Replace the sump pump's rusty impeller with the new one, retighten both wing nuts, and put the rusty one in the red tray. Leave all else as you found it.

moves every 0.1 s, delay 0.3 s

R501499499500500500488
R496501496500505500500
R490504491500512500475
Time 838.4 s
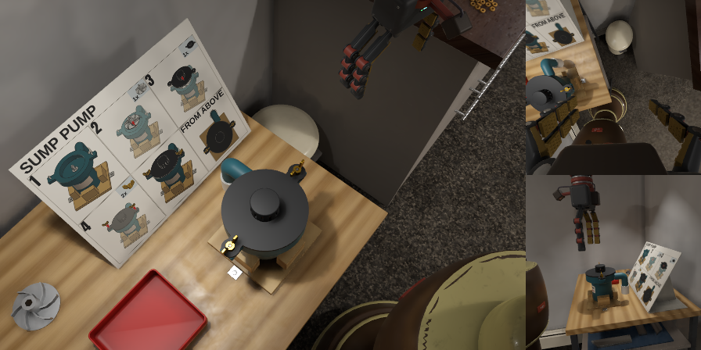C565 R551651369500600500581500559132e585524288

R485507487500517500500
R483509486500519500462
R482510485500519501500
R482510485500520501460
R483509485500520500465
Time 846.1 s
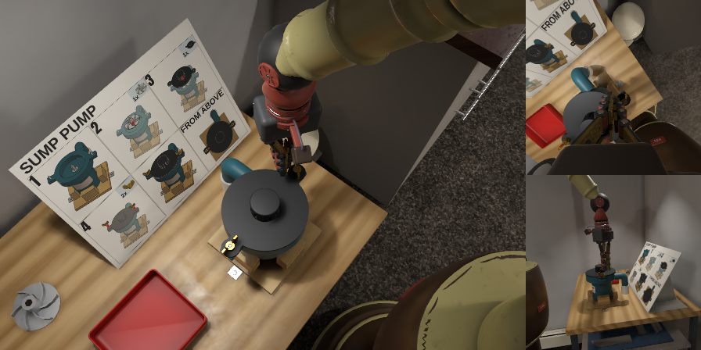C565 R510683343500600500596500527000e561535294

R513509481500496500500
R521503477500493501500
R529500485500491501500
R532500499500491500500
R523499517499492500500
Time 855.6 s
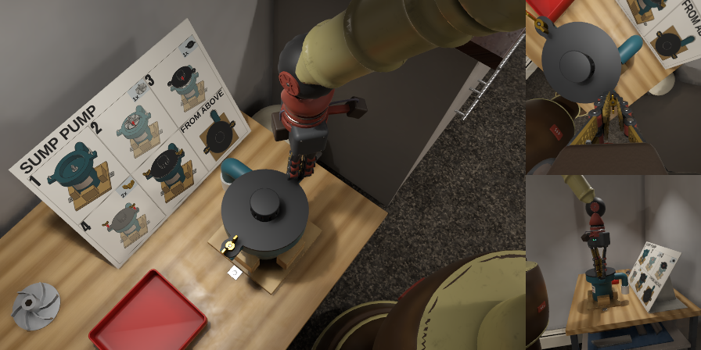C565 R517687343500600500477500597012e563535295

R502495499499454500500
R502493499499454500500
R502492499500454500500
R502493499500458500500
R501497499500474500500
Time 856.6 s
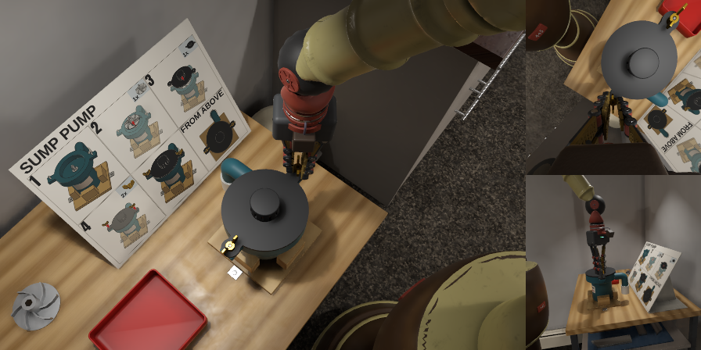C565 R517685342500600500400500504014e563535294

R502485499
R502488499
hold
hold
hold
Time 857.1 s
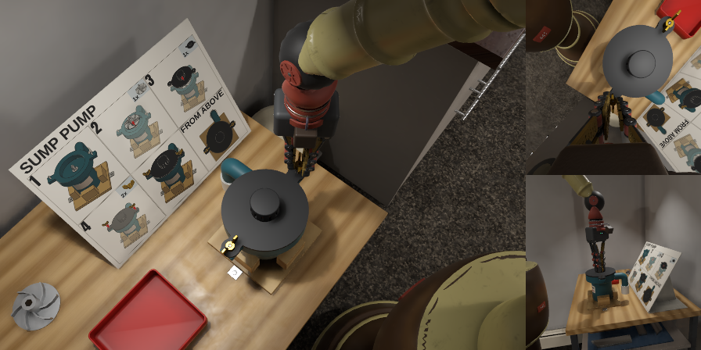C565 R517680342500600500400500504012e565533292

R501498500
R501498502500501500500
R499501511500509500500
R495505523500518500500
R492511536500528501500
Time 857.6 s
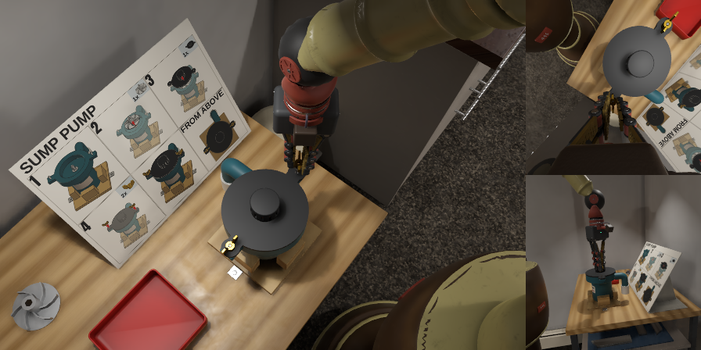C565 R517680342500600500400500504012e566532292

R490518542501535501500
R492531536501538500500
R495542525501540500500
R497550513501541500500
R498552506502540501500
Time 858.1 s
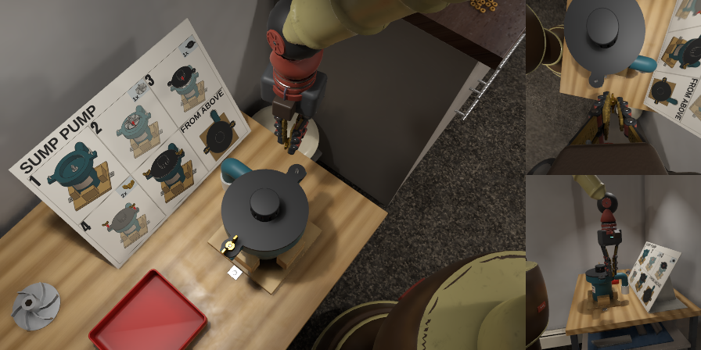C565 R513686358500600499412500548012e560538302

R499553503502539501500
R500550502501537501500
R501543501500531500500
R501535500501523500500
R501525499501512501500
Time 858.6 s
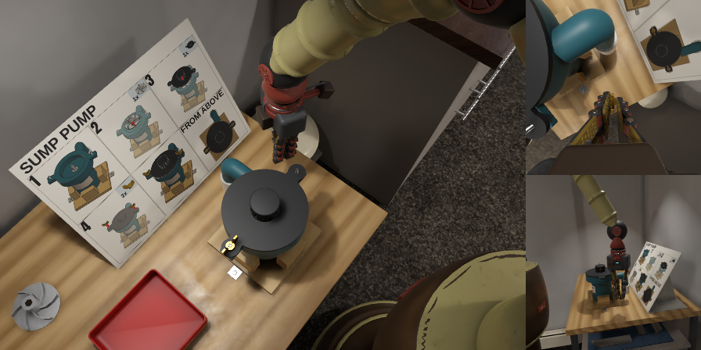C565 R510714364500600500466500594012e549555318

R501517498501504501500
R501507499
hold
R501501499
hold
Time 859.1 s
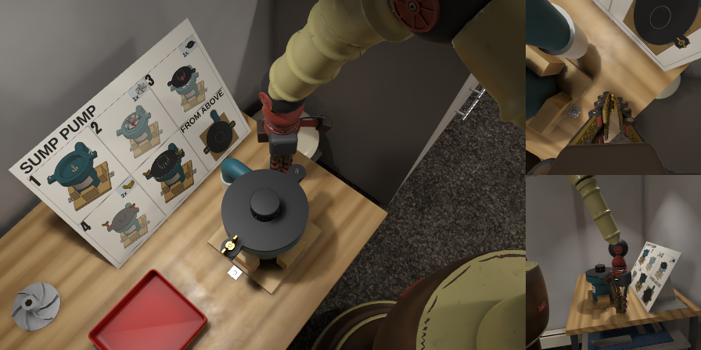C565 R510729365500600500494500600012e543567325

R501501499499500500518
hold
hold
hold
hold
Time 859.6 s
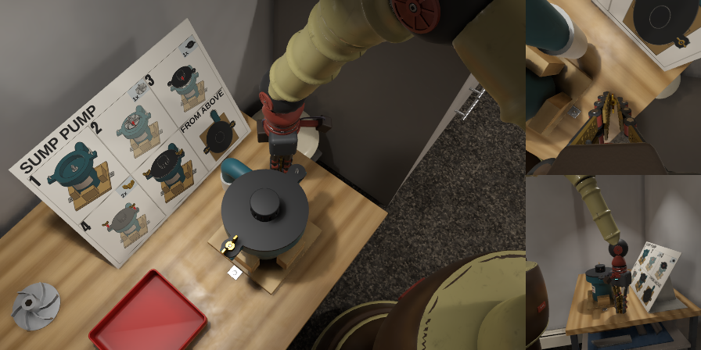C565 R510729365500600500494500600012e543568325

hold
hold
hold
hold
hold
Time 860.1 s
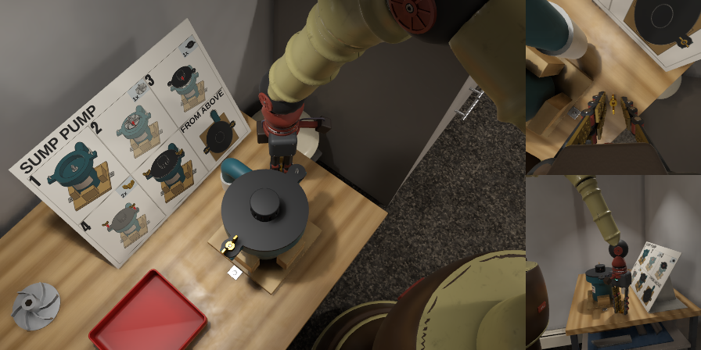C565 R510729364500600500494500600030e543568325

R501486500500501500500
R501472500500504500504
R500457499501517500500
R500450496500530500503
R499445494500537500500
R498444490499539500500
R496445486499539500500
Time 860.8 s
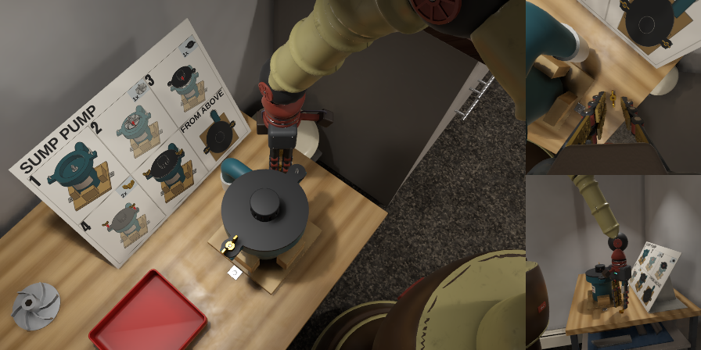C565 R510720364500600500504500600030e546561321

R493447481499539500500
R489450473499539500503
R487455465499540499505
R484465458499540499500
R483476453499540500506
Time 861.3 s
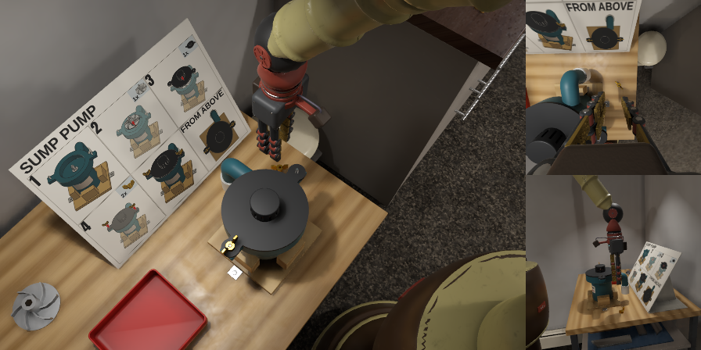C565 R508691358499600501567500574033e555543306

R482486450499539500500
R481492449499539500500
R481497448499539501500
R480498450499538501500
R483500454498533501500
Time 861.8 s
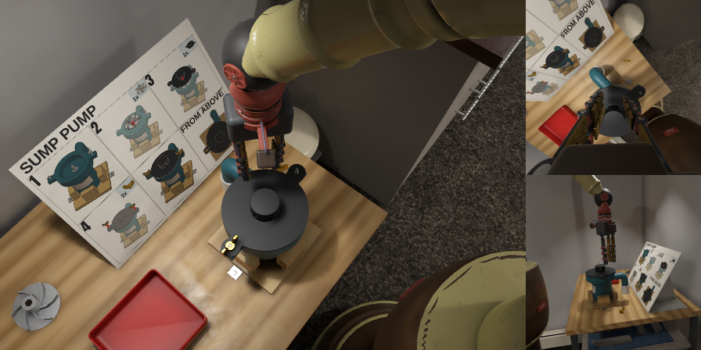C565 R499675336500600501599500511039e559533289

R486502461498528501500
R490505471499522500500
R493506481499516500500
R497504490499508501500
R500501496499503501500
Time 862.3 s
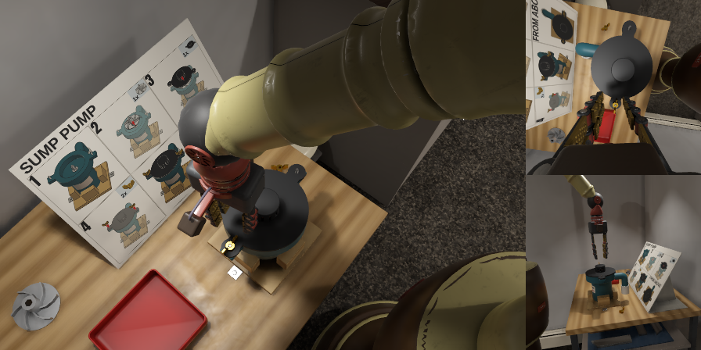C565 R489675312500600501586500450039e557532279

hold
hold
R502510500500500500493e488503505
R502521500
R503524500
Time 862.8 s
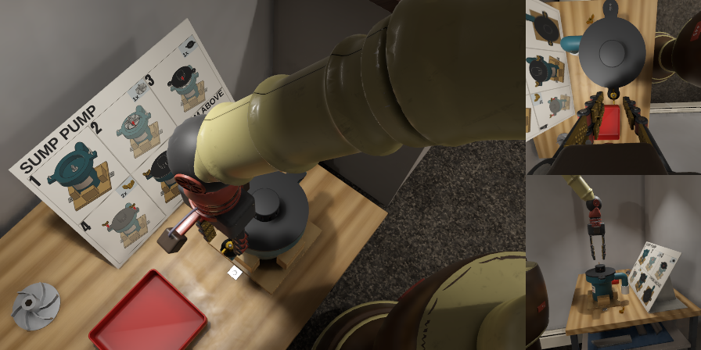C565 R487678307500600500578500437039e555533278

R502519501
R503509500
hold
R502498499
R501498500500500501468
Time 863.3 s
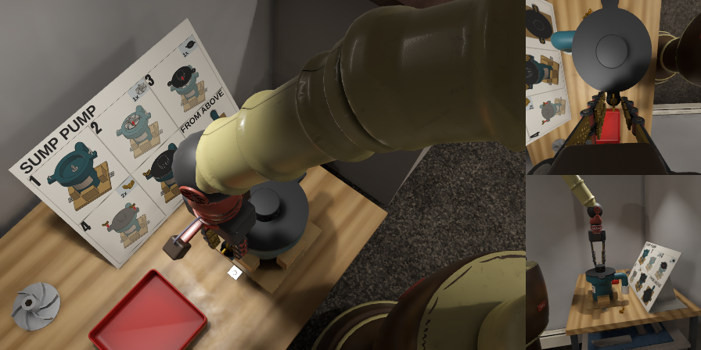C565 R487687307501600500578499437032e548536281

hold
hold
hold
hold
hold
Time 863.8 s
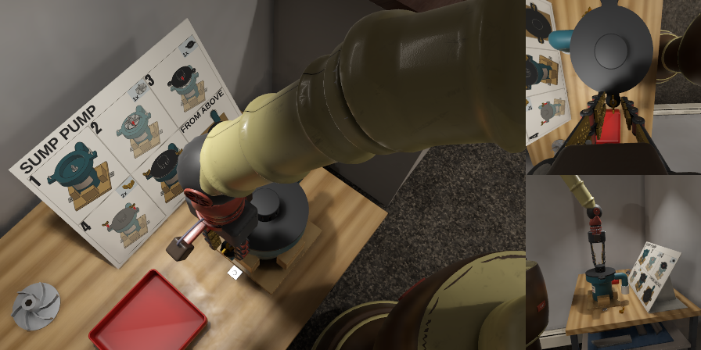C565 R487688307500600500578500437032e548537281

hold
hold
hold
hold
hold
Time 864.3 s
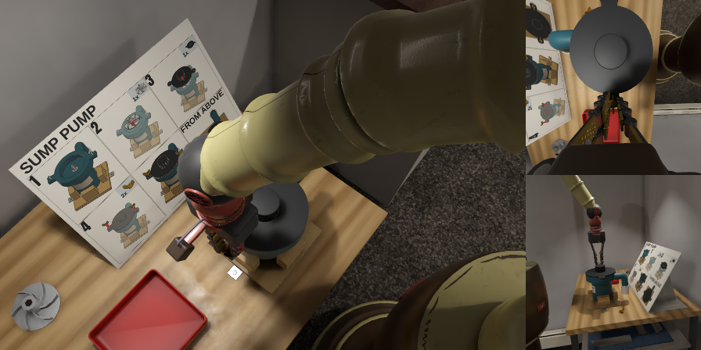C565 R488688307500600500578500437013e548537281

hold
R500498500500482500500
R500498500500464500500
R501498500500456500500
R501498499500456501500
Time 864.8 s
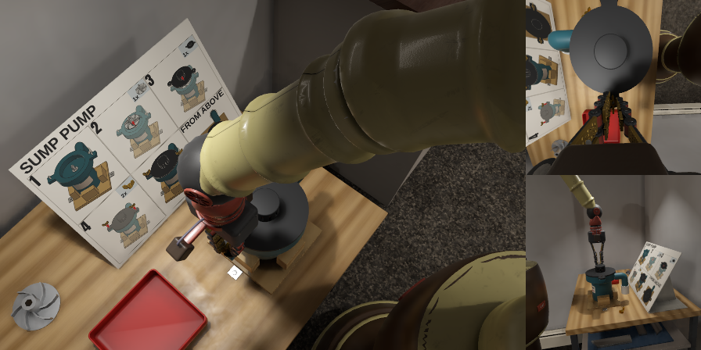C565 R488688307500600500578500437012e548537281

R501498499500456501500
R501498499500459500518
R501498499500474500500
R501498499500490501500
hold
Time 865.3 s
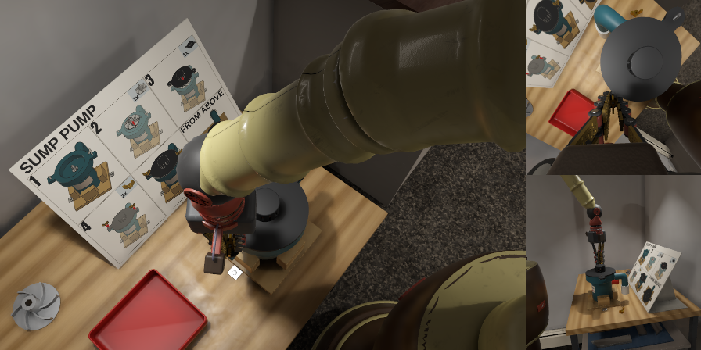C565 R488688307500600500600500505012e548537281

R502498499500500500500
R502498500
R501497500
R501493500
R501488500500500500488
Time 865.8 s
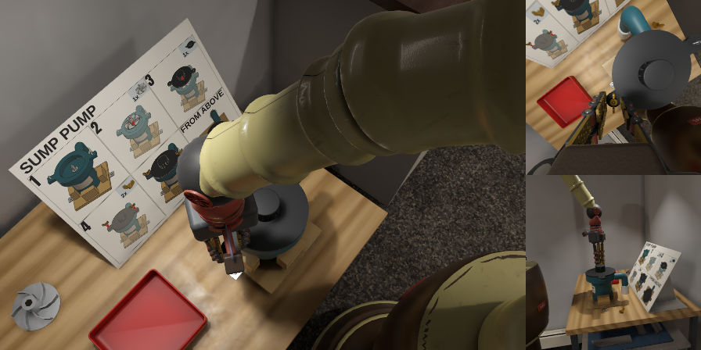C565 R487687307500600500596500528031e549537281

R498486500
R493488500500500500478
R487493501
R485498502500500500471
R490499501
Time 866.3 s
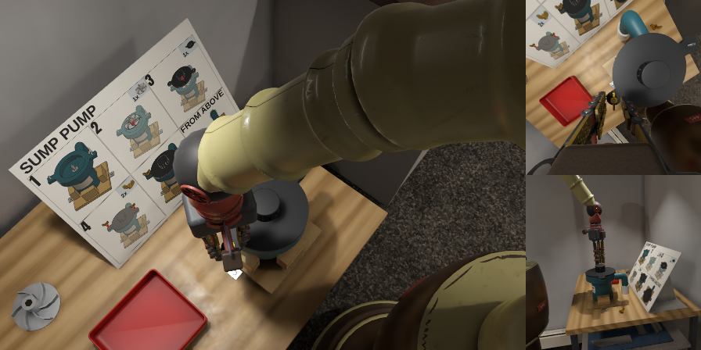C565 R487684307500600500596500528030e550535280

hold
hold
hold
hold
hold
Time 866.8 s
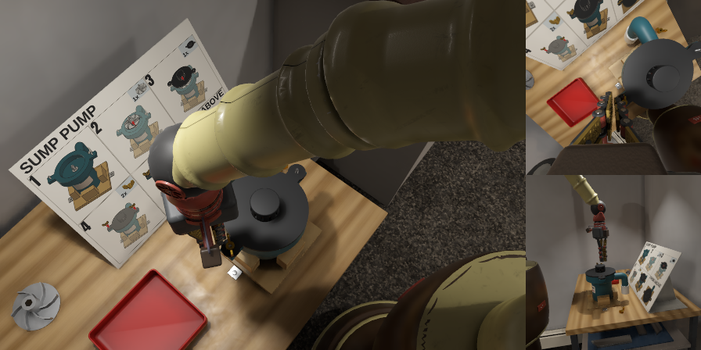C565 R481683307500600500596500528000e547536280

hold
hold
R502505495
R505511490500499500500
R513509481500496500500
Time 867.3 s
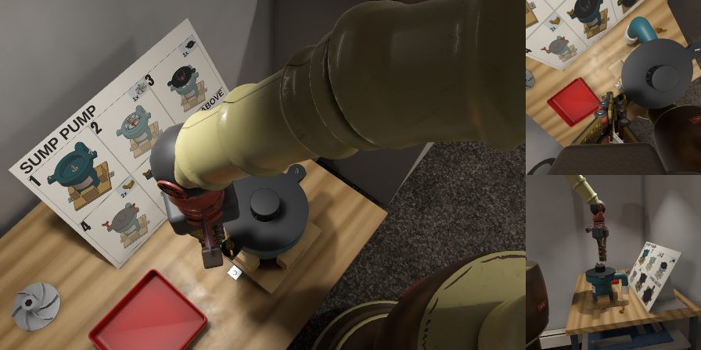C565 R481683307500600500596500528000e548536280

R522503477500493500500
R530499486500492500500
R531498500500492500500
R521498518499492500500
R508499530499491500500
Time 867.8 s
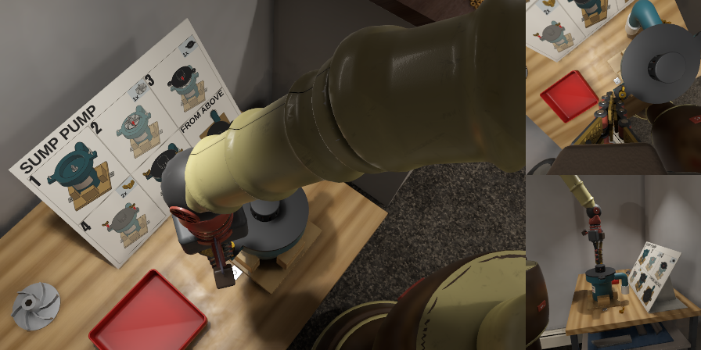C565 R485686301500600500594500533000e549536277

R491498537500491500500
R477497535501491500500
R470498517501492499500
R472499496501492499500
R480498478501492501500
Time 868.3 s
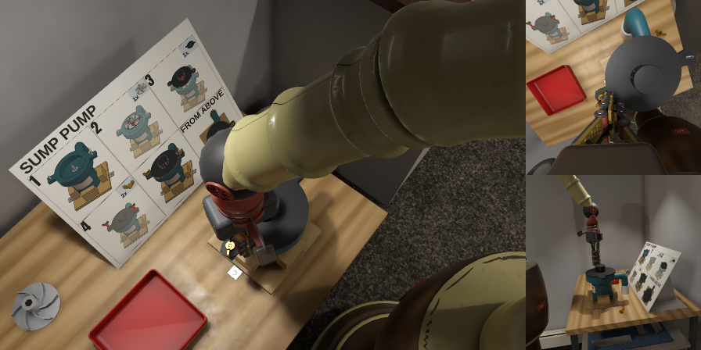C565 R492686310499600499588501548000e552535282

R492498467501491502500
R512497465500491501500
R527498471500492500500
R533498487499492500500
R533498502499491500500
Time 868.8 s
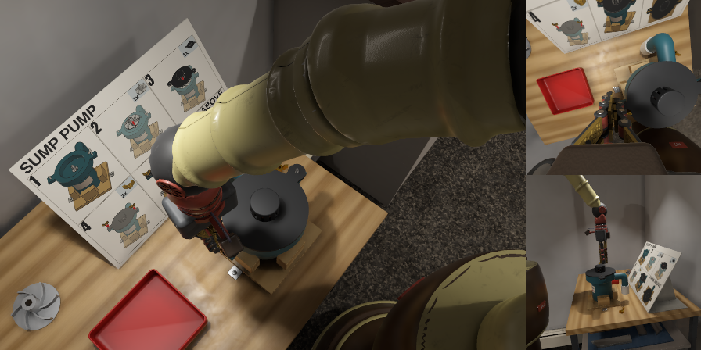C565 R480686307500600500579500561000e545538281

R522499519499491500500
R508500529500492500500
R487499533500492500500
R471498530500492500500
R464498517501492500500
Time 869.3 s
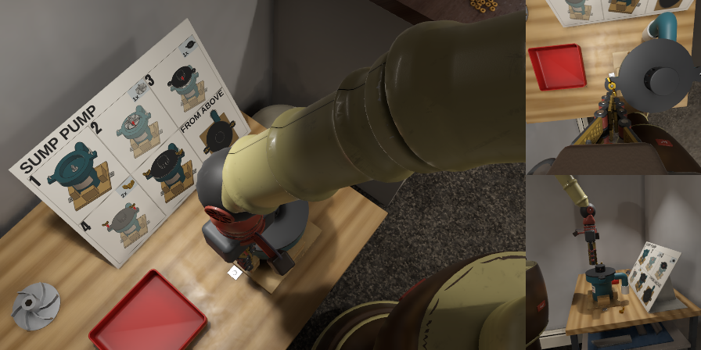C565 R494686303500600500568500573000e554534278

R470498497501491500500
R482497479501491501500
R497497469501492501500
R516497469501492501500
R531498475500491500500
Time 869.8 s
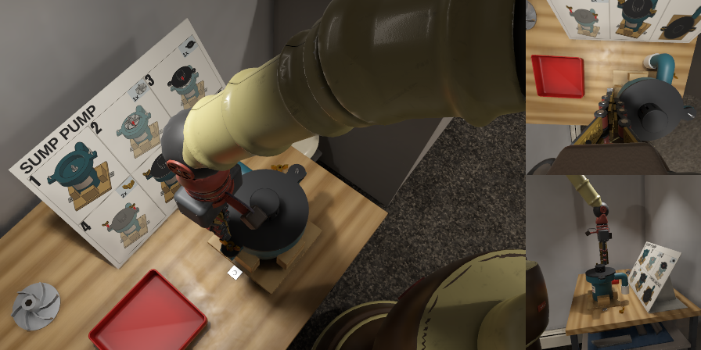C565 R482686313501600499556500583000e545538284

R537499490499491500500
R536500503499492500500
R524500519500492500500
R508499528500492499500
R484498528500492499500
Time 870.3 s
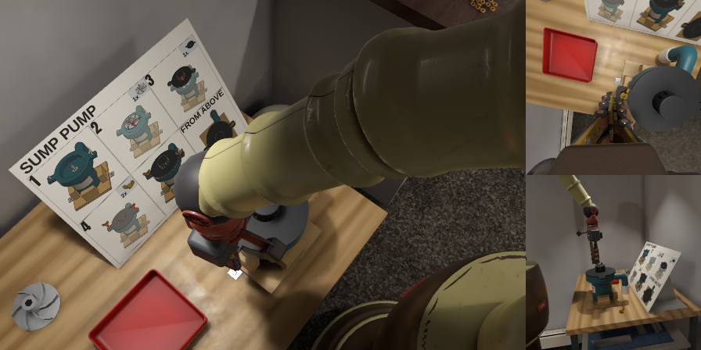C565 R489686301500600500542500591000e552535277

R467498523500491500500
R460499511501491501500
R466499496501492500500
R482497479501492501500
R496498470501492502500
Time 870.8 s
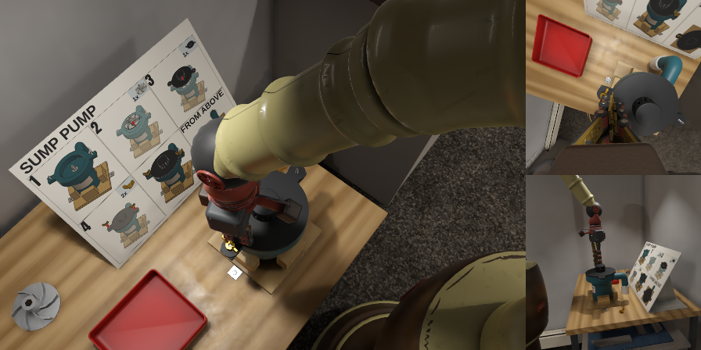C565 R489686312500600499527501596000e550536283

R515499471500492501500
R530498479500491501500
R538498495499491501500
R537497509499492500500
R525498522499492499500
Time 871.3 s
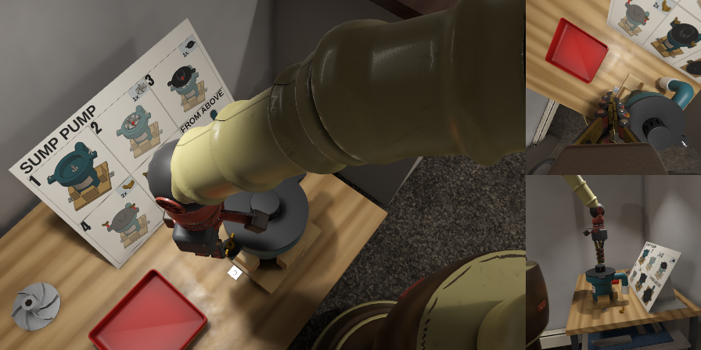C565 R481686303501600500512499599000e546537279

R508499529500491499500
R488499525500491499500
R473499516501492500500
R463499503501492501500
R460502493502493501500
